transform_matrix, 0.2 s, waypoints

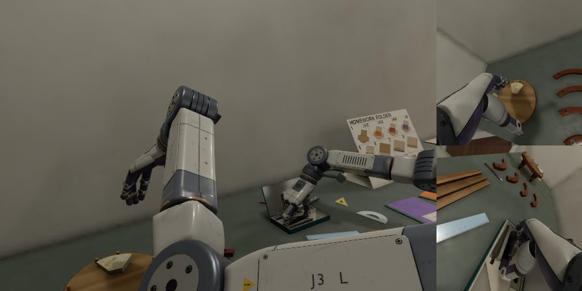R 497 -471 769, 6 -3 -100, 48 88 0, 38, tips 15 10 114, 15 82 115, 6 43 74, -10 41 66, -22 39 59. L 649 6 1017, 0 0 -100, -100 0 0, 96, tips 15 12 123, 21 -106 124, 4 -106 125, -13 -107 122, -28 -104 102. Base. Camera 232 476 1296, 48 -84 -26, -87 -49 -4
right matrix: -0.874 0.483 0.058 0.497 0.482 0.876 -0.029 -0.471 -0.065 0.003 -0.998 0.769; gripper: 0.038; thumb: 0.015 0.010 0.114; index: 0.015 0.082 0.115; middle: 0.006 0.043 0.074; ring: -0.010 0.041 0.066; little: -0.022 0.039 0.059
left matrix: 0.001 -1.000 0.000 0.649 -1.000 -0.001 0.000 0.006 0.000 0.000 -1.000 1.017; gripper: 0.096; thumb: 0.015 0.012 0.123; index: 0.021 -0.106 0.124; middle: 0.004 -0.106 0.125; ring: -0.013 -0.107 0.122; little: -0.028 -0.104 0.102
base: 0.000 0.000 0.000

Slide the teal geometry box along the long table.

right matrix: -0.835 0.547 0.059 0.512 0.546 0.837 -0.031 -0.454 -0.066 0.006 -0.998 0.766; gripper: 0.039; thumb: 0.015 0.009 0.115; index: 0.015 0.084 0.116; little: -0.021 0.039 0.059
left matrix: 0.001 -1.000 -0.001 0.649 -1.000 -0.001 0.000 0.006 0.000 0.001 -1.000 1.016
